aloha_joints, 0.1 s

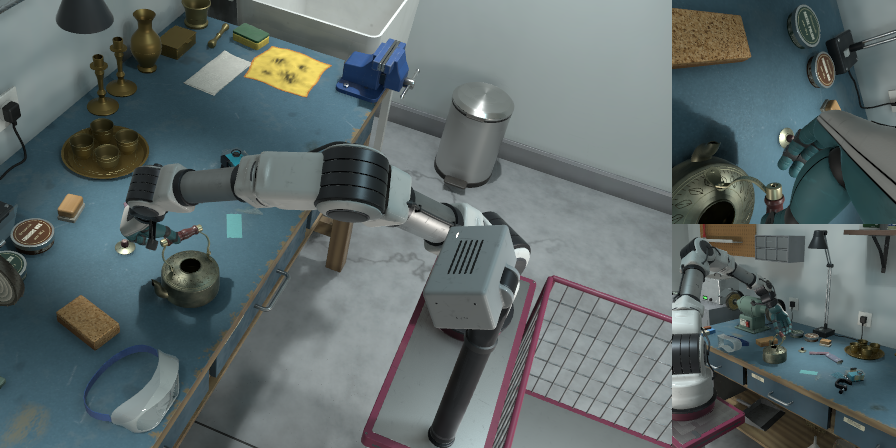R joints -53 48 -46 88 6 43 -2, 880 66 125, -29 -53 -80, 92 7 -38, 47, tips 15 15 125, 21 77 125, 4 78 126, -13 78 122. Camera 286 998 1242, 19 -70 -69, -92 -36 12
[-0.920, 0.838, -0.800, 1.544, 0.105, 0.751, -0.040, 0.49, 0.015, 0.015, 0.125, 0.021, 0.077, 0.125, 0.004, 0.078, 0.126, -0.013, 0.078, 0.122]

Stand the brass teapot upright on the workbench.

[-0.888, 0.862, -0.785, 1.519, 0.112, 0.742, -0.049, 0.49, 0.014, 0.016, 0.125, 0.021, 0.078, 0.126, 0.004, 0.077, 0.125, -0.013, 0.078, 0.122]
